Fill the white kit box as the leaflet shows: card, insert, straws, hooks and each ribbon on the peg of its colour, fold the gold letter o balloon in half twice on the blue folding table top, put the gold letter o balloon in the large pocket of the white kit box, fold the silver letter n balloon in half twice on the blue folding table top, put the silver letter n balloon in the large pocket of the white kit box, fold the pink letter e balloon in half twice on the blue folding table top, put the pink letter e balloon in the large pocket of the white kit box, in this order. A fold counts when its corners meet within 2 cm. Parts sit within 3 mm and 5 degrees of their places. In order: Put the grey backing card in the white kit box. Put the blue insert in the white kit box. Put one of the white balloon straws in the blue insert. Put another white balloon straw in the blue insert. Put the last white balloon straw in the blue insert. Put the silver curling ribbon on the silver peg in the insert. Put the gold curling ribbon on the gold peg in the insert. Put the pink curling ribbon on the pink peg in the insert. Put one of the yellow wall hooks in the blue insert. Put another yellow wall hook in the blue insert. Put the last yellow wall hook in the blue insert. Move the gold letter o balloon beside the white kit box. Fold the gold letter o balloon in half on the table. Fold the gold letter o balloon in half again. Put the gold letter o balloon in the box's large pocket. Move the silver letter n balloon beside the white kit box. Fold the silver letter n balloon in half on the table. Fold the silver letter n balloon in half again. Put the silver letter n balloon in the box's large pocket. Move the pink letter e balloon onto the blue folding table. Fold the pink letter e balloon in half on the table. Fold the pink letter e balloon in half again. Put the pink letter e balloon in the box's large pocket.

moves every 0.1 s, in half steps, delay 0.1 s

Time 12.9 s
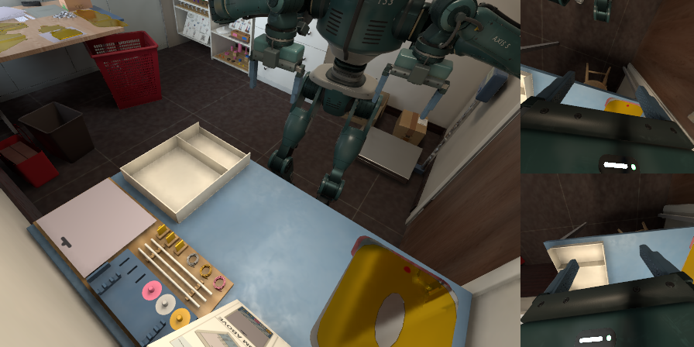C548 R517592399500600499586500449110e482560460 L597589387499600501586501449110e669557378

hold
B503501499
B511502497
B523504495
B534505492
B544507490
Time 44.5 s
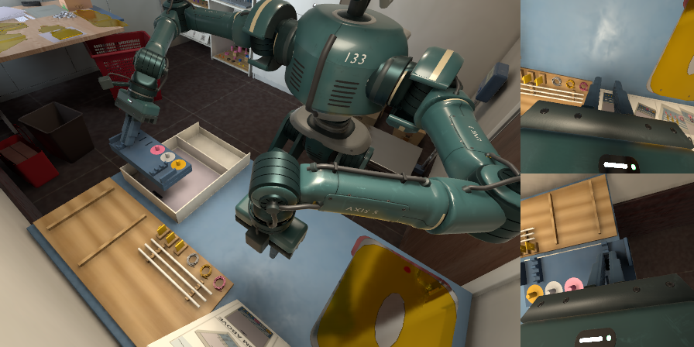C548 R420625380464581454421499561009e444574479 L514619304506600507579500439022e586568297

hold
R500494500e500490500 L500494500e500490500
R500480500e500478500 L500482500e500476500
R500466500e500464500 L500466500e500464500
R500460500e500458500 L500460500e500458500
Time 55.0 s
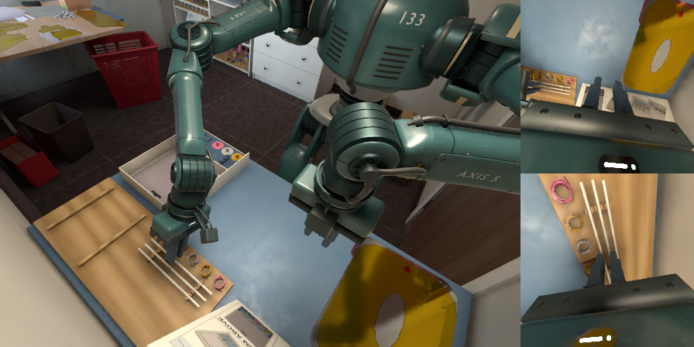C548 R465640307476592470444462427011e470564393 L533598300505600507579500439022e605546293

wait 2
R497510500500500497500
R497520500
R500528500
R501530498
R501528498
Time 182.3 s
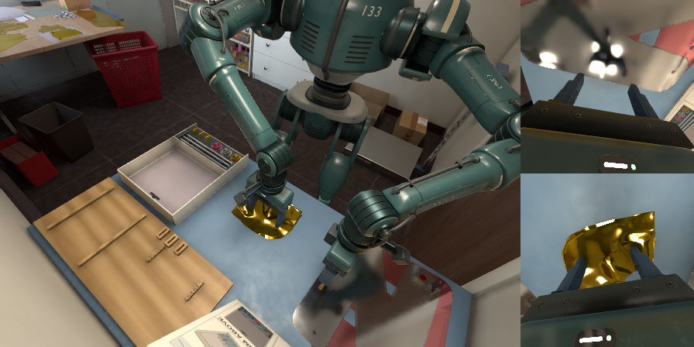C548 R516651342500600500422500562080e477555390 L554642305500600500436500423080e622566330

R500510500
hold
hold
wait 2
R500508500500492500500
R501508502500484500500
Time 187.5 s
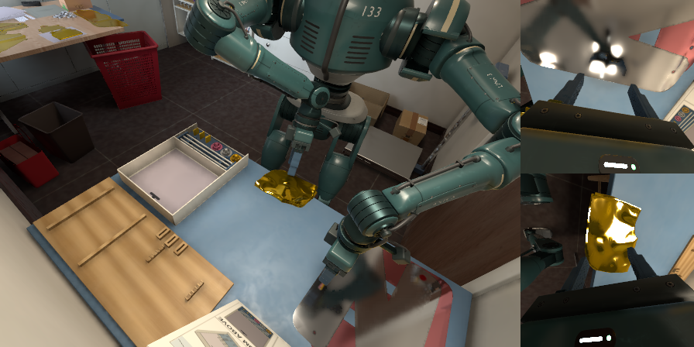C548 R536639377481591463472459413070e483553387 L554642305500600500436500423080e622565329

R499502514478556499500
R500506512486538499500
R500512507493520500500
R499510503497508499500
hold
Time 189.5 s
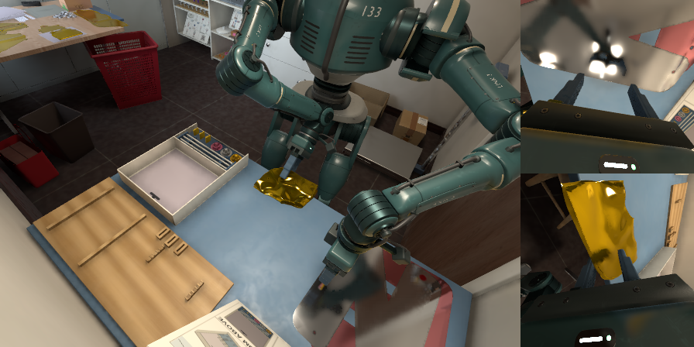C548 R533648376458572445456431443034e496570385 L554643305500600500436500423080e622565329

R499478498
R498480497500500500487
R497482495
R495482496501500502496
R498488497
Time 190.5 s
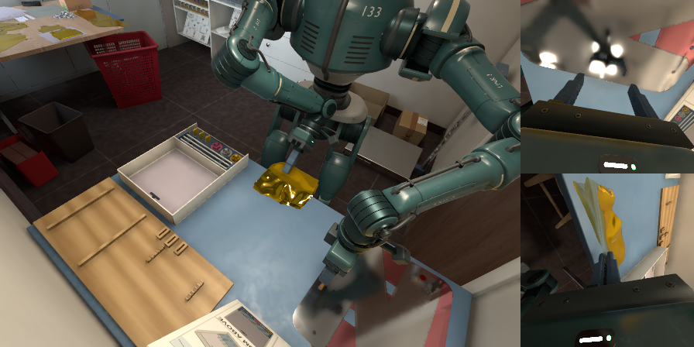C548 R532642375457572445456431443002e494566384 L554643305500600500436500423080e622565329

hold
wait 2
R493486492501500497508
R488470484504500495500
R481454476509500492500
R475442470512500493500
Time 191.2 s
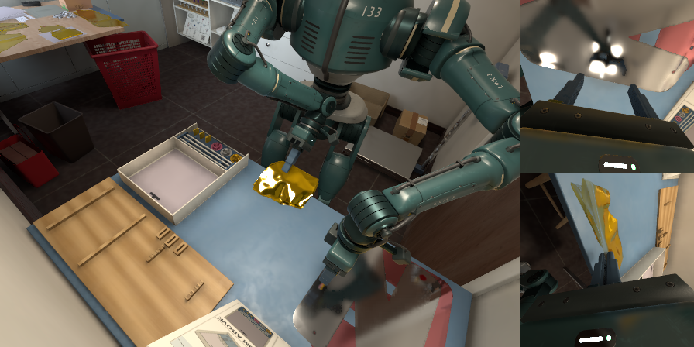C548 R531638373459574447455433441002e488560385 L554643305500600500436500423080e622565329

R472432465512500493500
R470428465509500492500
R454430474509500492500
R435438485508500493500
R410460502505500497500
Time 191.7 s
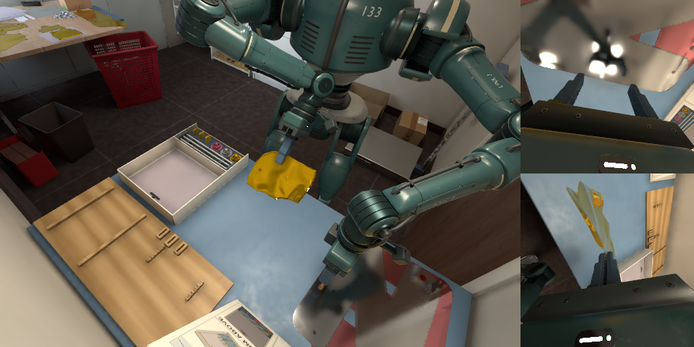C548 R520619365465582455450443435002e469543396 L554643305500600500436500423080e622565329

R392486518502502499500
R385498526502502499500
R384498527e416484613
R384498527e425488624
R385498529502500499500e439496629
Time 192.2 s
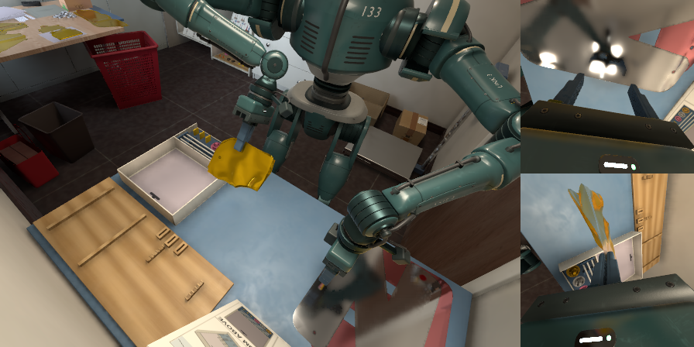C548 R490615370466584457449445434002e444539425 L554643305500600500436500423080e622565329

R385498529e449512637
R386498528e462532639
R386498528502502499500e476536635
R396496524e489538616
R421498519
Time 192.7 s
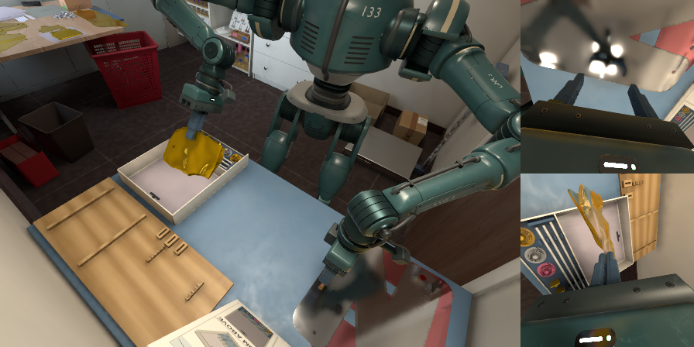C548 R459615378467585458448447433002e435546462 L554643305500600500436500423080e622565329

R447500513
R475500505
hold
hold
hold
hold
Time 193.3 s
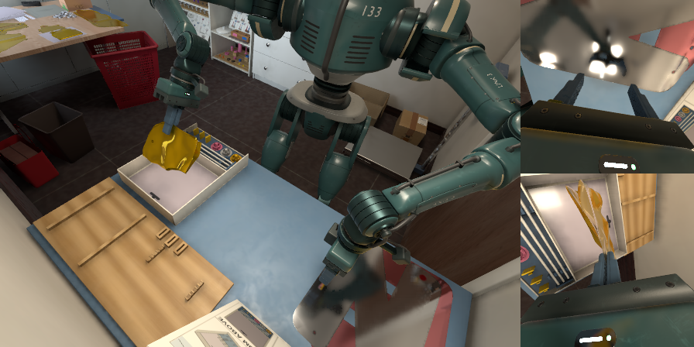C548 R450615380467585458448447433002e436548468 L554643305500600500436500423080e622565329

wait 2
R498514497500500500490
R494532494
R492548491
R492558491
R495560491
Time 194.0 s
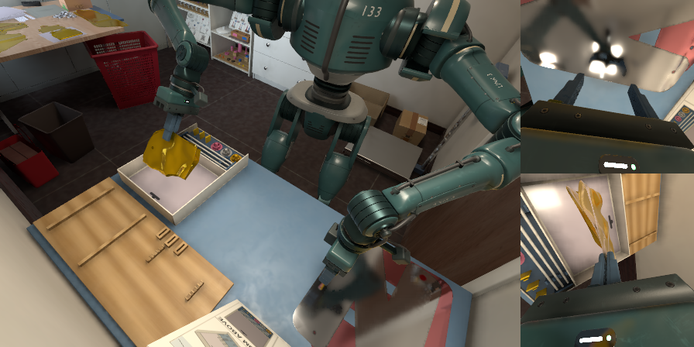C548 R448623379467585458448447433002e435551464 L554643305500600500436500423080e622565329

R498556497e497528483
R506550506e500524493
R511546514
R514540520
R517536520
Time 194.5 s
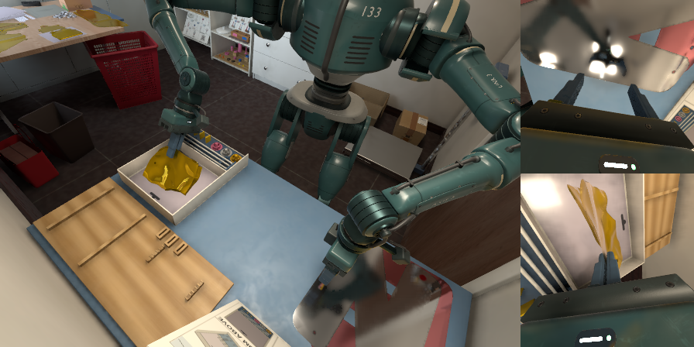C548 R449637380467585458448447433002e435557461 L554643305500600500436500423080e622565329

R516530519
R512526516502500499514
R506518510502500499510
R501512502500498500520
R498506497
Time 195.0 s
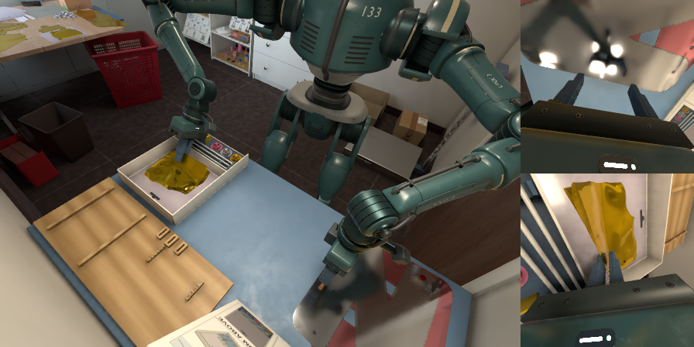C548 R452644384467585458448447433012e435559461 L554643305500600500436500423080e622565329

R497504495500500500518
R498504497
hold
R503490505
R507476512
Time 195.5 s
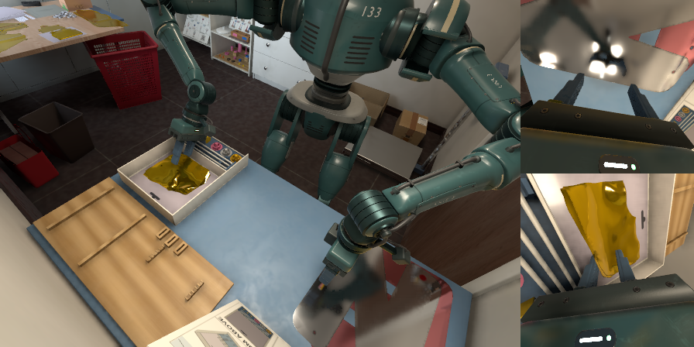C548 R452645383467585458448447433030e435559461 L554643305500600500436500423080e622565329

R512464516
R511452519500500500529
R504436519
R498424520
R499438517
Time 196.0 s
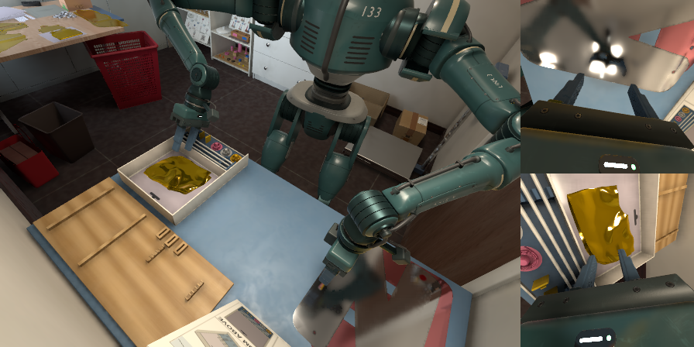C548 R454631388467585458448447433048e436556472 L554643305500600500436500423080e622565329

R499460510
R498480504
hold
hold
hold
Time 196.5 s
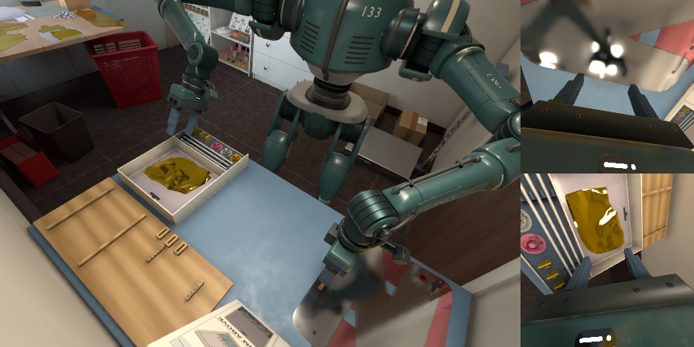C548 R454623390467585458448447433059e437555476 L554643305500600500436500423080e622565329

L502516503498502501500
L503530505
L504536507500502500500
L503532505
L502526503500502500500
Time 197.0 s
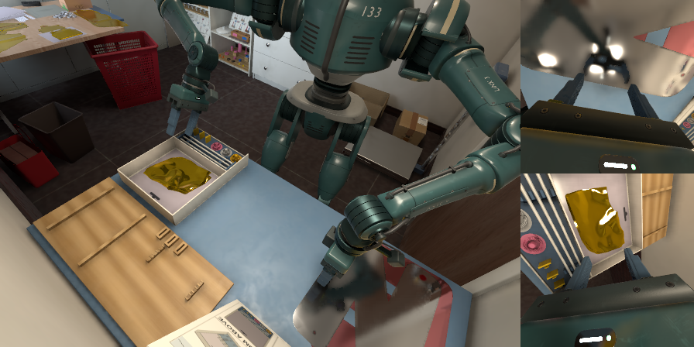C548 R454623390467585458448447433059e437555476 L555649306500600500435500424080e622568330

L500520500
hold
hold
hold
L498506504
L492506507
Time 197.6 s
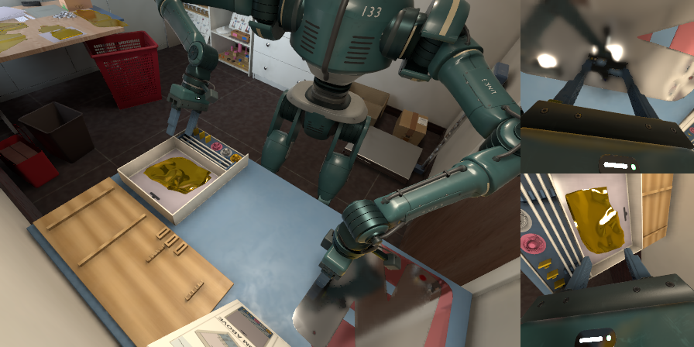C548 R454623390467585458448447433059e437555476 L555651306500600500434500425080e621570330

L486508515
L480508521
L472508528
L466508532
L461508537
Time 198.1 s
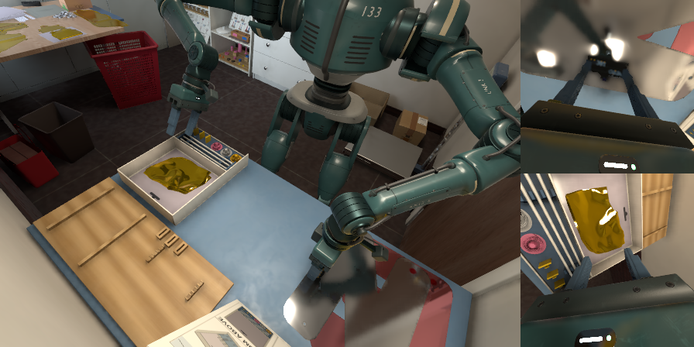C548 R454623390467585458448447433059e437555476 L548651312500600500434500425080e617570330

L461508540
L461508540500498500500
L461508540
L460508542e464502503
L460508542
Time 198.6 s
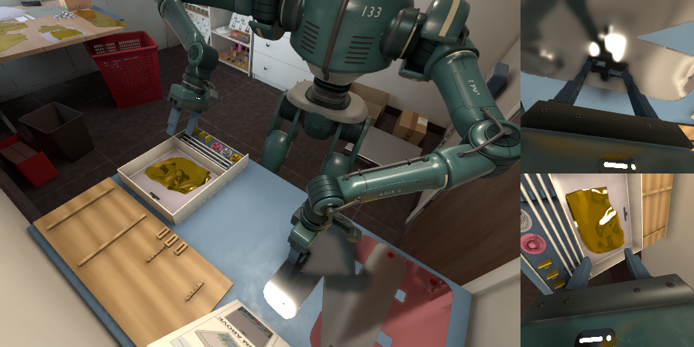C548 R454623390467585458448447433059e437555476 L538651322500600500435500424080e608571330

L458508543
L458508546500498500500
L458508546
L458508546
L456508547500498500500
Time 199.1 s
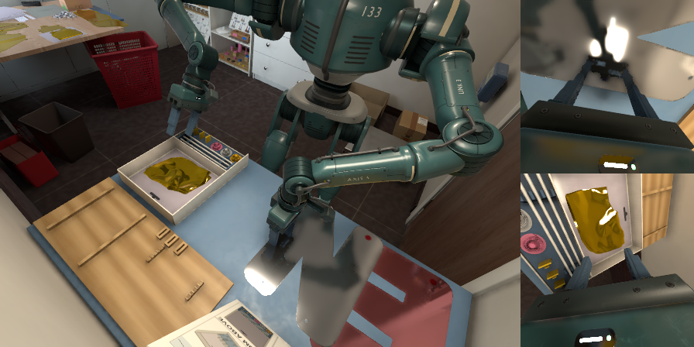C548 R454623390467585458448447433059e437555476 L526651334500600500435500424080e598573332

L456508547
L455508550500498500500e454504516
L454508553
L454508553500498500500
L454508553
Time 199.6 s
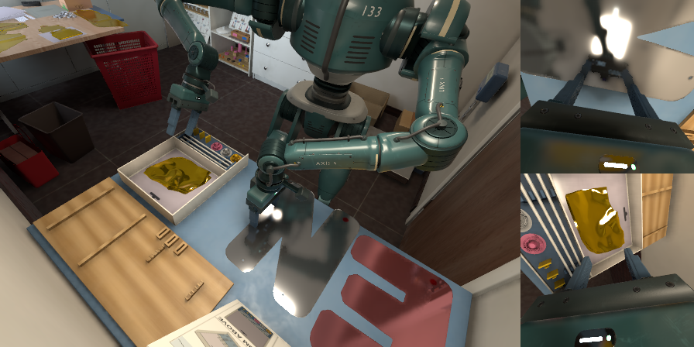C548 R454623390467585458448447433059e437555475 L514651347500600500437500423080e585575337

L453508554501498502500
L454508553
L460508547500498500500
L467508538
L475508529500498500500
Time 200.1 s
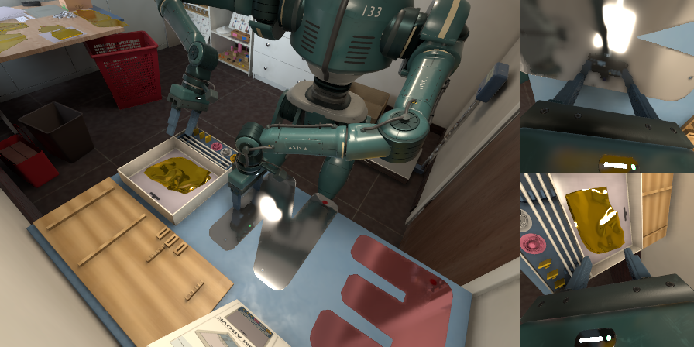C548 R454623390467585458448447433059e437555475 L503652359500600500438500422080e573577344

L483508519
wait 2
L501508502
hold
L501504502
L501490502
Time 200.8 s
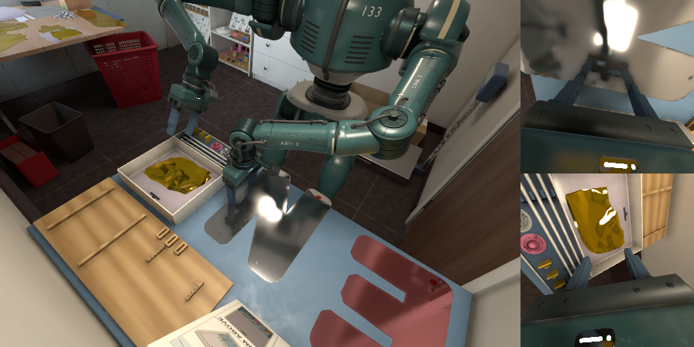C548 R454623390467585458448447433059e437555475 L500652362500600500438500421080e571577345

R502500499500500500510 L501470502498500501500e501476490
R518502499499500498500 L504448500
R537508496 L516440500498500504490
R566516486500498496500 L552458497493500511500
R593522477501496495500 L590482498488502519500
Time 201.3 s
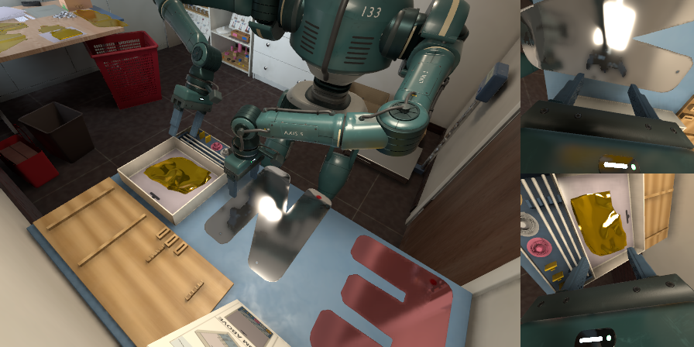C548 R459625390468585458448447433069e435555468 L503641362497600498438496421074e578570339

R611524471501496495500e497508369 L610496497486502524500
R619526469500498493500 L620502499485502525500
R626526477500498493500 L621502500483504526500
R633526489499496491500 L620502503485504525500
R632526503498496492500e558554375 L613502503485502523500e634504499
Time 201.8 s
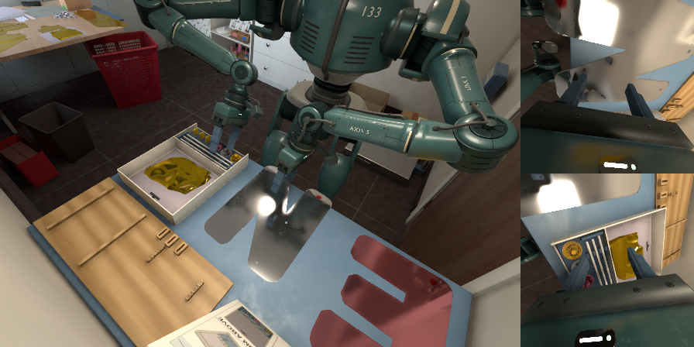C548 R491632383475587457446451431069e441564431 L535640361474595484440470425070e614570330

R628526515499496494500 L606502502485502523500e632502515
R619524513500496493500 L578500502489502516500e605504519
R608524506500496493500 L548498502493502509500
R576522499 L521500499498500504500
R545518497501498497500
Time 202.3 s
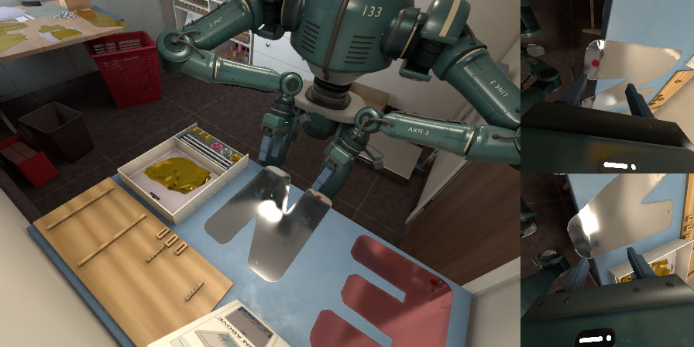C548 R524638385482588456446454430069e461579406 L557640362459588475445455430070e638570334

R520510498 L500500500500500500500
hold
R500500500499500498500 L500500500
hold
hold
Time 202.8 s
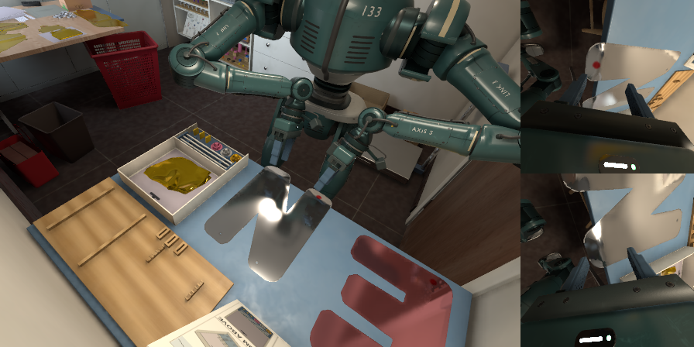C548 R527640384483588456445455430069e463580405 L557640362459588475446454430070e638570334

hold
hold
hold
L501502497
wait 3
R501516502497498502500 L500514504497500502500
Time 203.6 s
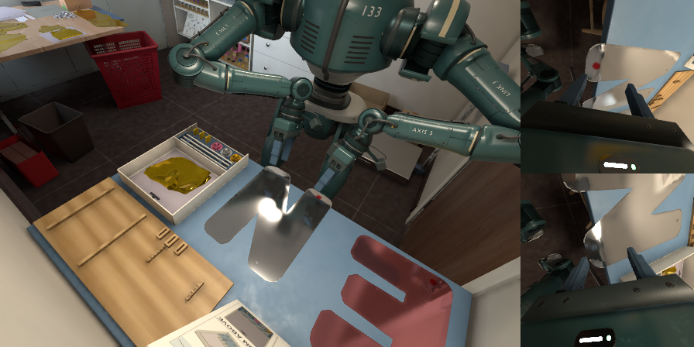C548 R527640384483588456445455430069e463580405 L557640362459588475446454430070e638570334

R502532503496498505500 L503530510495498503500
R503542505494498506500 L503544510493498504500
R501548502491500505500 L501550506492500507500
R498548497493500504500 L498548501494500506500
R492540491495500503500 L493542492495500503500
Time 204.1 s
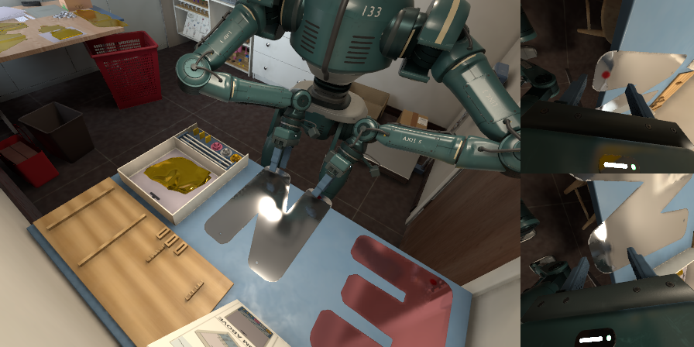C548 R528652384480585451448448432069e466587406 L557652363455584470448448432070e638580337

R487524482495500503500 L488526484495500503500
R485508479497500502493 L485508479497500502492
R490492487 L490490487
R496480498500500500480 L496478498500500500482e498484492
R502476503 L501476502e501486495
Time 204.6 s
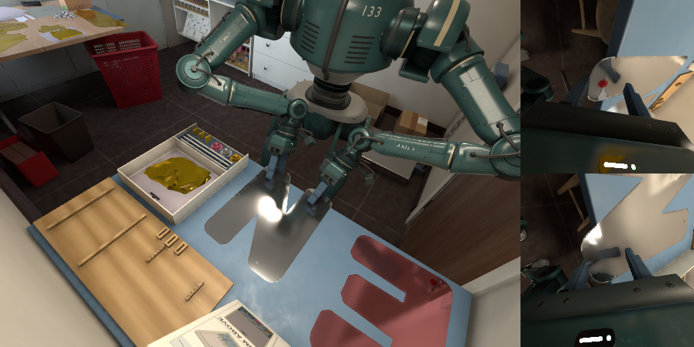C548 R525653381479583449449446433054e465586406 L554653360454583468449445433053e636580336

R503478505500500500480 L503480505500500500481e502490496
R505480504 L504480502
R502480503500500500481 L504480502500500500481
R500480500 L500480500
R499482498501500502486 L497482499500500500486
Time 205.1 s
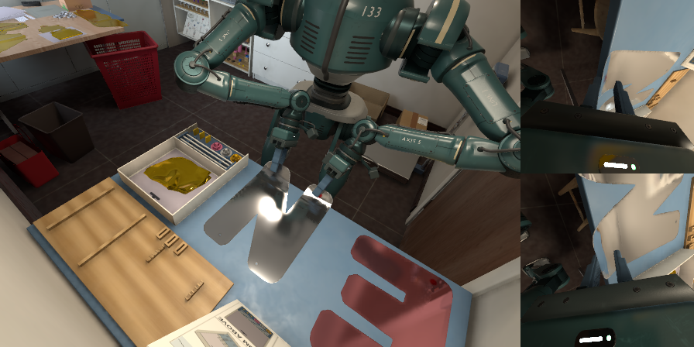C548 R526647382479583448449446433020e465584405 L555647361454583468449446433020e637578335

R498482497 L498482497
R498484497500500500497 L498484497500500500497
R498490497 L498488497
R499494498
hold
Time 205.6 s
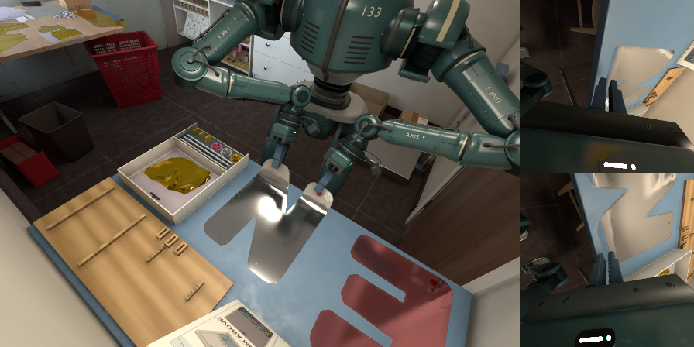C548 R525643381478583449449446433006e464582405 L555643360454583468449445434007e638576335

R500500500
R500500500500500500494 L498500501500500500493
hold
L500500500
hold
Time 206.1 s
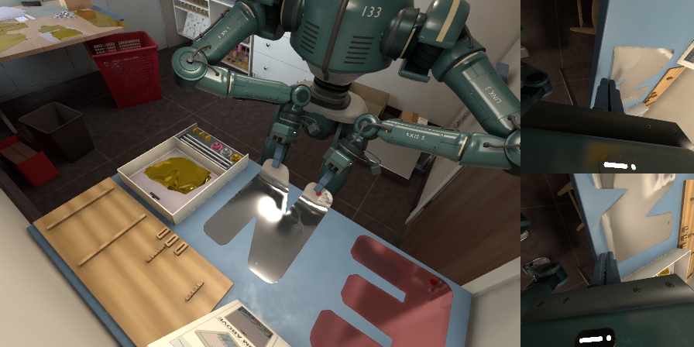C548 R525643381478583449449446433002e464582405 L555643360454583468449445434002e637576335

hold
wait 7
R500500500500500500509 L500498500500500500509
R498492497502500499500 L498492497502500499500
R496482493504500495500 L496482493505500497500
R491466489509500492500e475462505 L491464489509500492500
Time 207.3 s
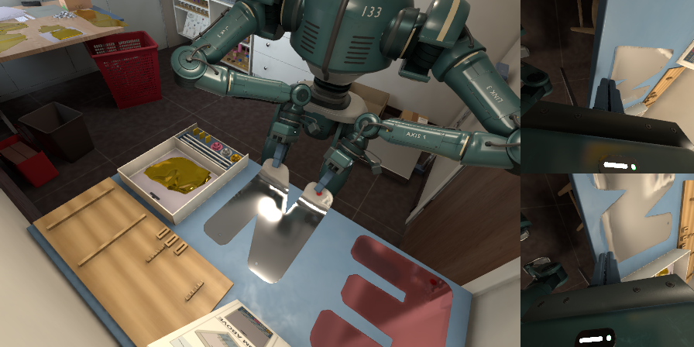C548 R525641380480584450449447432002e463580405 L554641359455584469448447432002e637574334

R486448485513500490500 L488450484513500490500
R481440476518500487500 L481442476518500487500
R476438468521500485500 L476438468520500483500
R468444458527500482500 L469444460524500479500
R465452453529500478500 L465454456531500477500
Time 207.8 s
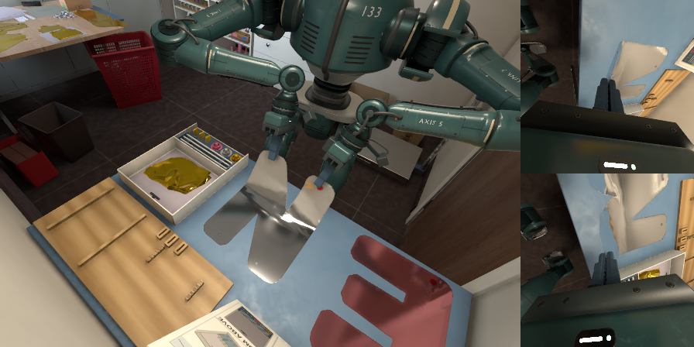C548 R519626373491594467443468424002e452565411 L548626352467593484442467425002e633557331

R462462448530500475500 L460464449532500476500
R460470445530500475500 L458470446531500477500
R455478440525500480500 L457480444527500479500
R454488439520500483500 L456490442523500484500e439496495
R454502439516500488500 L455502440516498488500e435506497
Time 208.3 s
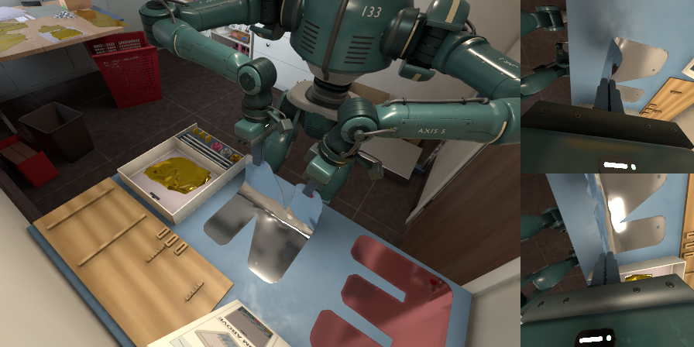C548 R507618357511599491440500420002e449561415 L536619336486598510439500421002e618551328

R454514439513500490500 L453512437513498490500e430514500
R455524440509500495500 L455526440508500493500
R456532442503500498500 L458534441502500496500
R459538443 L460540445
R463546450 L463546450
